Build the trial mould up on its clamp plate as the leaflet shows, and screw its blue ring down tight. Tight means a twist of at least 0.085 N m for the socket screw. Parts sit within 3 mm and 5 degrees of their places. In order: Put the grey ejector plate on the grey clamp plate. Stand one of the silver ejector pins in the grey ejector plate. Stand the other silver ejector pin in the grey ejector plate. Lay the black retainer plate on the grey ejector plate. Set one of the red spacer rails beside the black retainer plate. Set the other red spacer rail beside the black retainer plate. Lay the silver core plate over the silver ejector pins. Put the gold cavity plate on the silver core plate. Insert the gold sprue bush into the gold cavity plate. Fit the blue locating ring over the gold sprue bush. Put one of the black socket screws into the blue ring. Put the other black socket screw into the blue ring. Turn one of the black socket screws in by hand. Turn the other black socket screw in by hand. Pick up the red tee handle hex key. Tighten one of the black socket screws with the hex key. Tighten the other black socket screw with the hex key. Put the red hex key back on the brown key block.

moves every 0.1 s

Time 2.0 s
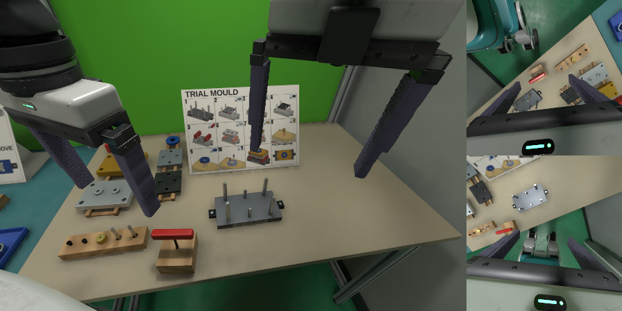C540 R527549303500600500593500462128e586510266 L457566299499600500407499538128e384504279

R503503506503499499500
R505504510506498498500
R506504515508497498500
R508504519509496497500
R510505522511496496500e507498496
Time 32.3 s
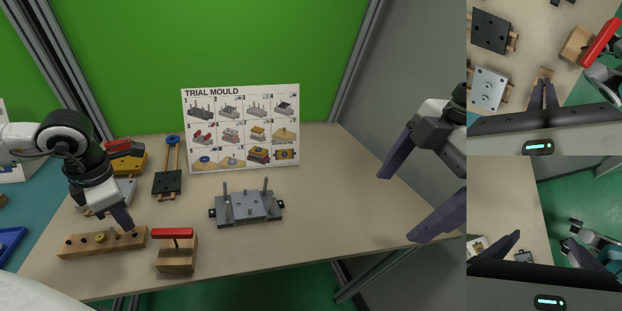C540 R578579305500600500478500402128e619520243 L438611315501600500562500421007e372544278

L524461507499505500500
L535468511499507500500e524484543
L544478514500508501500e532480549
L548487514500509500500
L550492514500509500500
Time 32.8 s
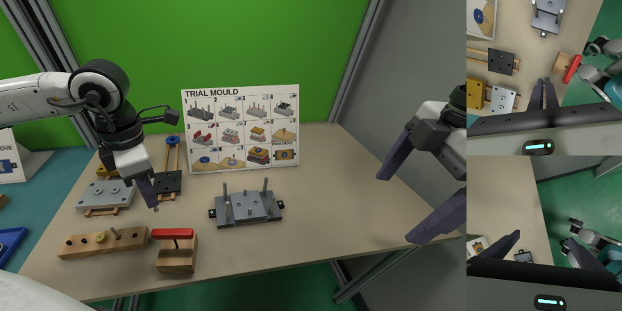C540 R578580305500600500478500402128e619521243 L458597320500600499551500414007e386537300

L551494515500509499500
L551496515500509499500
L551497515501509499500
L551497517501510499500e546490524
L550497517501510499500
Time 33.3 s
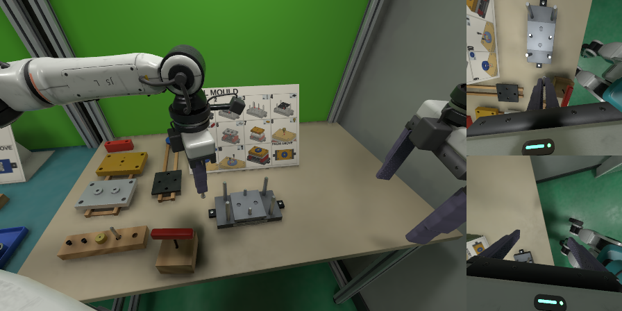C540 R578579305500600500478500402128e619521243 L486594329500600499535499406007e412531318

L550497517501509499500
L550498517501509499500
L549500516500509499500
L545504515500509499500
L535508512501507499500
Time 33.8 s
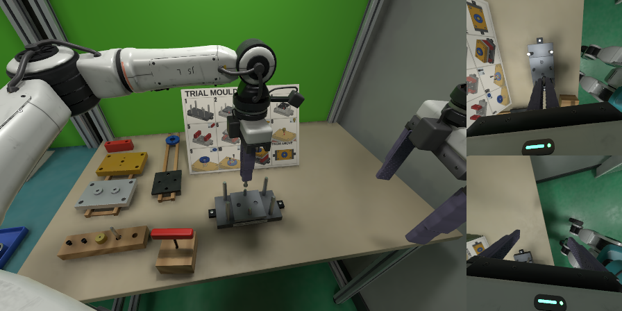C540 R578579305500600500478500402128e619521243 L512594337500600498519498402007e439530325

L523513508501505499500
L510522505
L503530502
L500531501
L500527500
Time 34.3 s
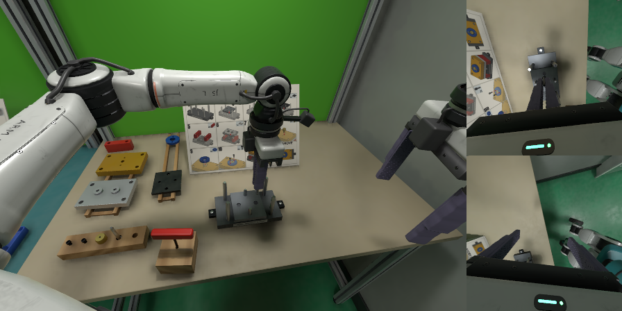C540 R578579305500600500478500402128e619521243 L519606339500600499514499401007e445536326

L500520500
L500514499
L500508500
L500505500
L500503500
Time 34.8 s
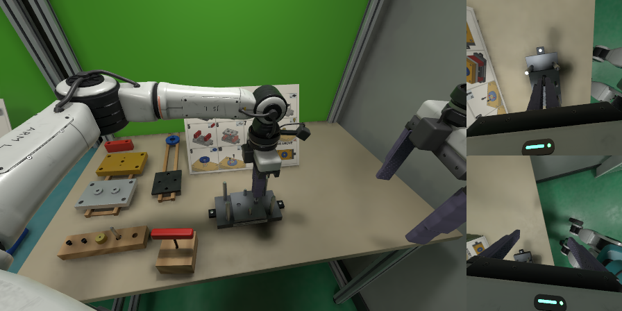C540 R578579305499600500478500402128e619521243 L519614339500600499514499401007e445540326

hold
hold
L500499500
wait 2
L500501500
L500503500
L500505500
